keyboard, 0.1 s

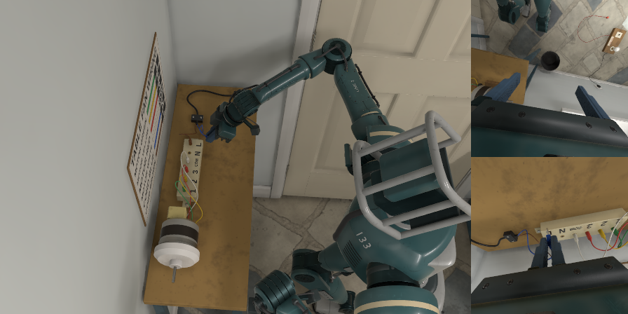R -54 1320 914, -51 86 4, -3 3 -100, 9. L 89 1144 302, 0 100 0, -6 0 -100, 110. Base. Camera 1405, 2 84 54, 100 -2 0

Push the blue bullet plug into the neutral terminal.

R> a7 s7 j4 x9
